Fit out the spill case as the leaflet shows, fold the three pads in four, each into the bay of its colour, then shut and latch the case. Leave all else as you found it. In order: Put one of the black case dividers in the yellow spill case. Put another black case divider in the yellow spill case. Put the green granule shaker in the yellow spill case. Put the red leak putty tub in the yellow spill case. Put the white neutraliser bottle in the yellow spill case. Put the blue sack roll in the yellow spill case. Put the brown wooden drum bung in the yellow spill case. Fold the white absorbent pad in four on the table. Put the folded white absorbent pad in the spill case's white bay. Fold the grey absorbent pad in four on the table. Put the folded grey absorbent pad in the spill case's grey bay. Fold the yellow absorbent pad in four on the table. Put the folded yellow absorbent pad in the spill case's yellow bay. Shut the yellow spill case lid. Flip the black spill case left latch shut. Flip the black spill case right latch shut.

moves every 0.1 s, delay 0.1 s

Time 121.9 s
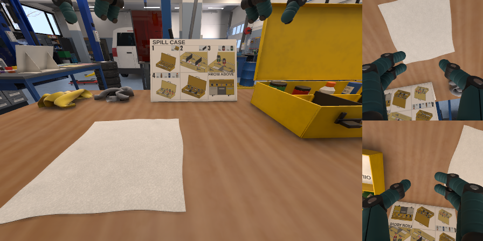C530 R537487312500600500403500475040t500471646i512528646m488528646e600445273 L463487313501600500403501526055t500537645i512464646m488465646e403438271 E500530

L501500500 B499524499
B499523499
B499522500
B499521500
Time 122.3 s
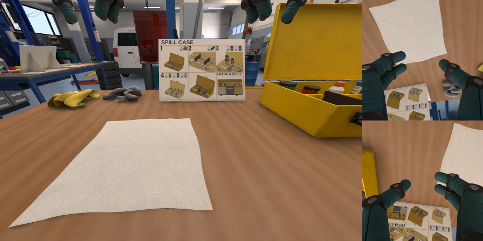C530 R537487312500600500403500475040t500471646i512528646m488528646e600445273 L463487313500600500403501526055t500537645i512464646m488465646e403438271 E500530

B499519499
B499517499
B499516500
B500515500
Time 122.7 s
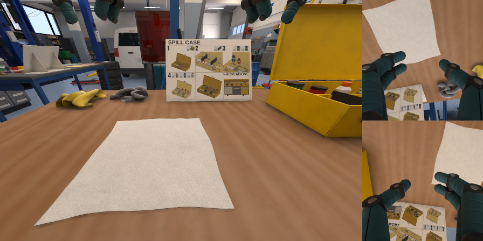C530 R537487312500600500403500475040t500471646i512528646m488528646e599445273 L463487313501600500403501526055t500537645i512464646m488465646e401438271 E500530

B500513500
B499511500
B499510500
B500508499
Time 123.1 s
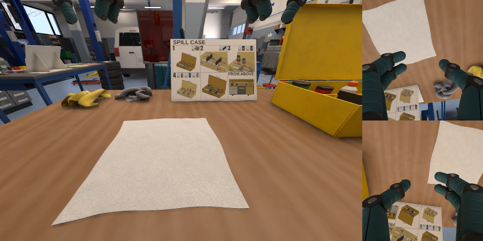C530 R537487312500600500403500475040t500471646i512528646m488528646e599445273 L463487313501600500403501526055t500537645i512464646m488465646e402438271 E500530

B500506499
B500505500
B500504500
hold
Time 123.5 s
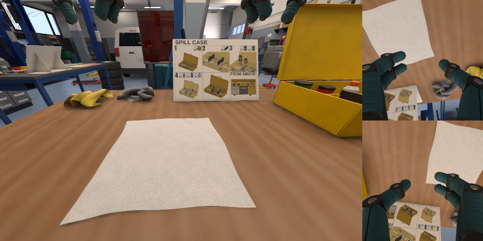C530 R537487312500600500403500475040t500471646i512528646m488528646e599445273 L463487313500600500403501526055t500537645i512464646m488465646e401438271 E500530

hold
hold
R499505500500496500500t500496500i500504500m500504500 L501506499500504500500t500497500i500503500m500502500
R496511500500491500500t500495500i500505500m500505500 L500512498500508500500t500496500m500503500
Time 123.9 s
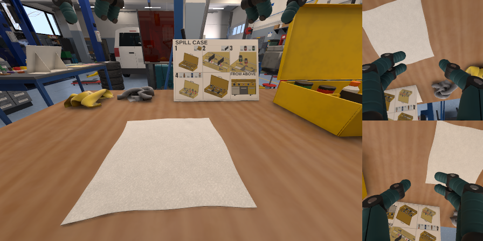C530 R537487312500600500403500474040t500471646i512528646m488528646e599445273 L463487313500600500404500527055t500537645i512464646m488465646e401438271 E500530

R494517499500487500500 L499517497500512500500t500498500
R494521498500483500500 L500520496500515500500t500495500i500504500m500504500
R495524498500482500500 L501523495500516500500t500500501i500501500m500500501
R495523499500482500500 L500523496500517500500t500501500
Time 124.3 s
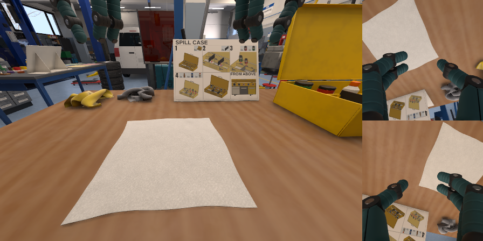C530 R534495311500600499412500453049t500466646i512532646m488532646e598449275 L463495311500600500411500545047t500532645i512468646m488468646e400442271 E500530

R493522499500482500500 L500523497500517500500i500499500m500499500
R493522499500482500500 L500523497500516500500
R494522499500482500500 L500523497500516500500
R494522499500482500500 L501523497500516500500
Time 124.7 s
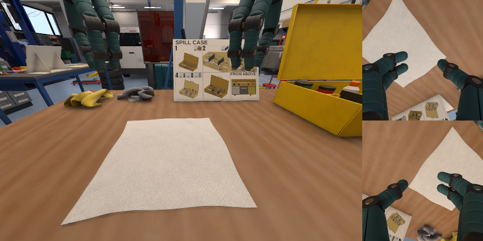C530 R532504311500600499426500433049t500466646i512533646m488533646e598455276 L463505310500600500423500564050t500534645i512467646m488467647e398447272 E500530

R494521498500482500500 L501523497500516500500
R494521498500483501500e498509502 L500523496500517500500
R493522499500483501500e497508502 L500522497500517500500
R493522500501482500500 L500522498500516500500
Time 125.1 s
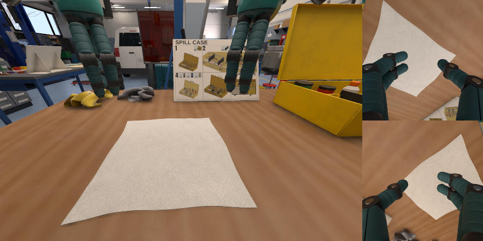C530 R529515310500600499449499414049t500466646i512533646m488533646e596460278 L463516308500600499444500583050t500534645i512467646m488467646e397452273 E500530

R494521500501482500500 L500522498500516500500
R494521500500482500500 L500522497500516500500
R494521499500482500500 L500522496501516500500
R494521499500482500500 L500523496501516500500
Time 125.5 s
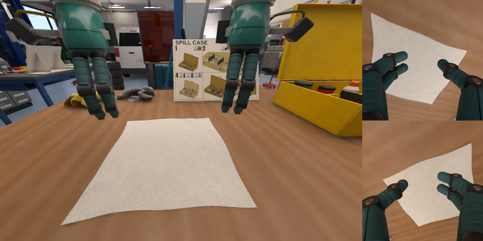C530 R526524310500600500475500403049t500466646i512533646m488533646e594465279 L463526307499600500467500594050t500534645i512467646m488467646e397458274 E500530

R495521499500482500500 L500521496500516500500
R495521500500483500500 L501519497500516500500
R495520500500487500500 L500519497500511500500
R496520498500492500500 L500519498500505500500
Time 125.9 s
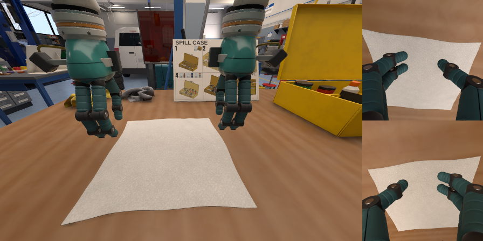C530 R524534310500600500502500400049t500466646i512533646m488533646e592471280 L464535305499600500490500600050t500534645i512467646m488467646e397463274 E500530

R498520499501496500500 L499519499
R500522500 L499519500e501507501
R500521501 L499518501e501506501
R500518500 L499516501
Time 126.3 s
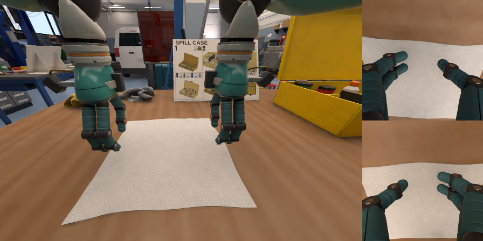C530 R523543309501600500507500400049t500466646i512533646m488533646e591476280 L463544305499600500492500600050t500534645i512467646m488467646e397467274 E500530

R500514500 L500513500
R499510500 L501509499
hold
R500501500
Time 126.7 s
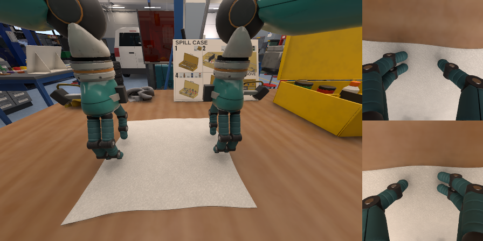C530 R523548309501600500507500400049t500466646i512533646m488533646e591479280 L463548305499600500492500600050t500534645i512467646m488467646e398470275 E500530

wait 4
L499500500
hold
hold
hold
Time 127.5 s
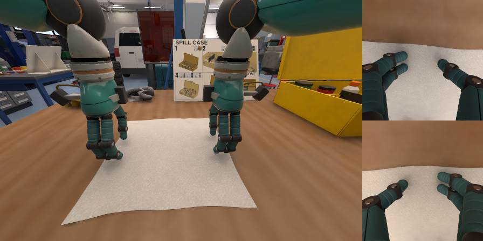C530 R523549309500600500507500400049t500466646i512533646m488533646e591480280 L463549305499600500492500600050t500534645i512467646m488467646e397470275 E500530

R499503501 L500502500
R499505501 L500505500
R499506500 L500507500
R500506500 L499506500
L499504500
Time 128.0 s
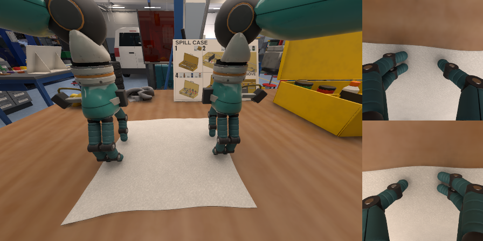C530 R522550310500600500507500400049t500466646i512533646m488533646e590481280 L463550305499600500492500600050t500534645i512467646m488467646e398471275 E500530

hold
hold
R500503500t500505500i500496501m500496501 Lt500495500i500504500m500504500
R500503500500500500500
